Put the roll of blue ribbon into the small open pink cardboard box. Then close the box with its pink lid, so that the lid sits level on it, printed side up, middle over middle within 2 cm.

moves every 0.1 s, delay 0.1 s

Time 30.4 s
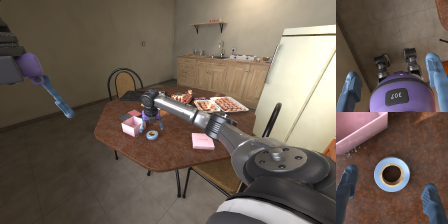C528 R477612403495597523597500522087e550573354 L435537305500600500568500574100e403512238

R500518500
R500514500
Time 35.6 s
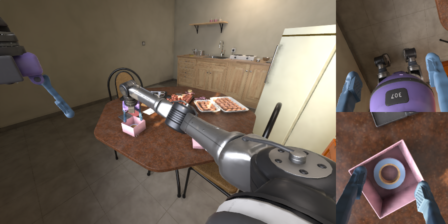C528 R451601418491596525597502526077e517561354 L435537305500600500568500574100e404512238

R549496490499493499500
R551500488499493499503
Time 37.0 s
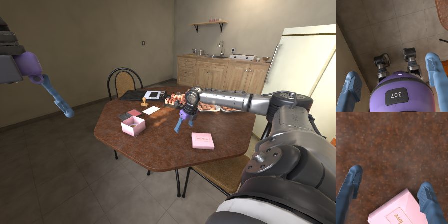C528 R528608402484596521581500559088e597540339 L435537305500600500568500574100e403512238

R535506493499495500500
R525504495499497500505
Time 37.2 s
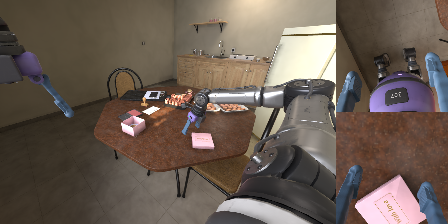C528 R536609400484596521578500562088e600532336 L435537305500600500568500574100e403512238

R513502497
hold
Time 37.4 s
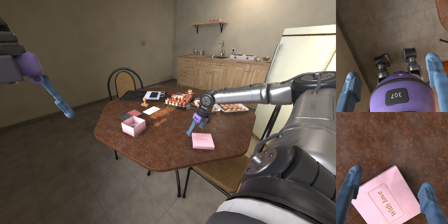C528 R539610399483597520578500563093e600529334 L435537305500600500568500574100e403512238

R500500500500500499497
hold
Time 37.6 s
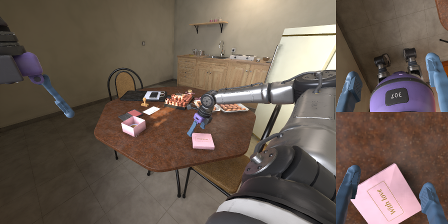C528 R539610399484597520578500563093e600529334 L435537305500600500568500574100e403512238

hold
hold
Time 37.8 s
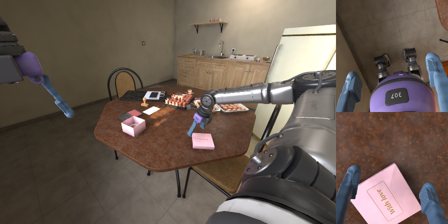C528 R539610399484597520578500563090e600529334 L435537305500600500568500574100e403512238

hold
hold
R500510501
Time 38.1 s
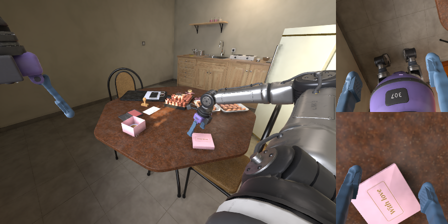C528 R539610399484597520578500563090e600529334 L435537305500600500568500574100e403512238

R500519502500499500500
R501522500
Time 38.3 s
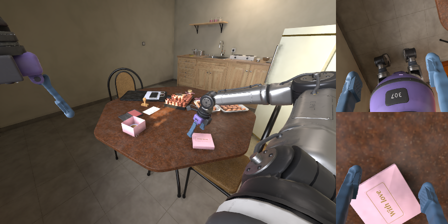C528 R539614400484597520577500563090e600531335 L435537305500600500568500574100e403512238

R502518497
R504510492500501500500
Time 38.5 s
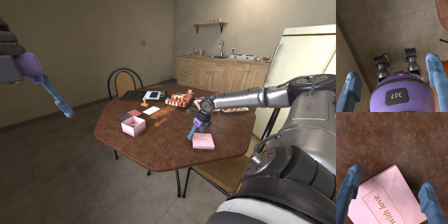C528 R539618399484597520577500564090e599532336 L435537305500600500568500574100e403512238

R506504488500503500500
R507501485500507500500
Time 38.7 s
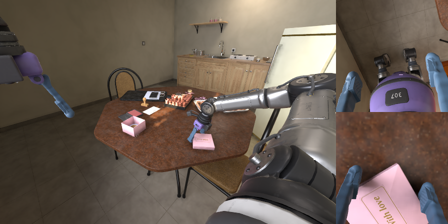C528 R541619397484597520578500562090e600530335 L435537305500600500568500574100e403512238

R508500483500511501500
R506500477500514501500
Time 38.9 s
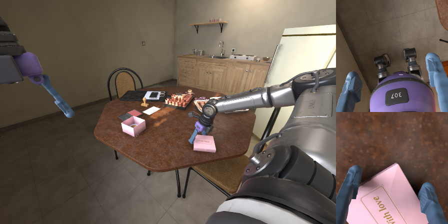C528 R542619393486596522583500555090e601526333 L435537305500600500568500574100e403512238

R502500471500515500500
R495500467500514500500
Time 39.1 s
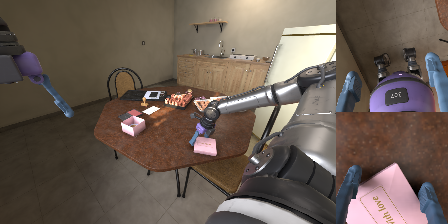C528 R543619387488596524589500546090e601522331 L435537305500600500568500574100e403512238

R491500466499513500500e502493495
R492500472499510500500e502498497
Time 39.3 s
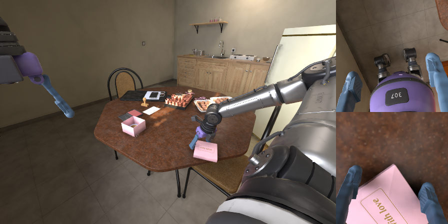C528 R541619379491596525593500537090e601520330 L435537305500600500568500574100e404512238

R493498480500507500500
R496491492
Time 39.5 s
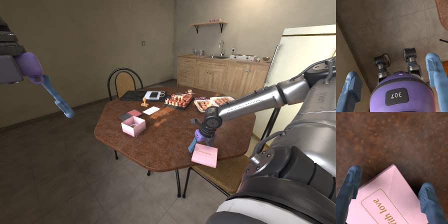C528 R540619375492596525595500531090e602519330 L435537305500600500568500574100e403512238

R498481501500501500489
R500471504502498498500
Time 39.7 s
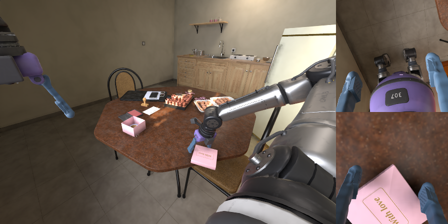C528 R539615375492596526595499530090e602518328 L435537305500600500568500574100e403512238

R500464503505494496475
R500459502508491495500
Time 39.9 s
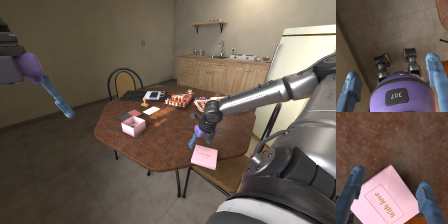C528 R539607375494596529594496534065e603514325 L435537305500600500568500574100e403512238

R501458501509491495488
R501461501509492495500
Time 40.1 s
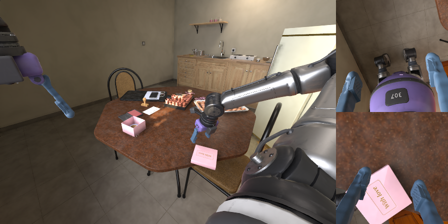C528 R539598376495593535591489540053e603509321 L435537305500600500568500574100e403512238

R500466501508492495495
R499474501506494497500
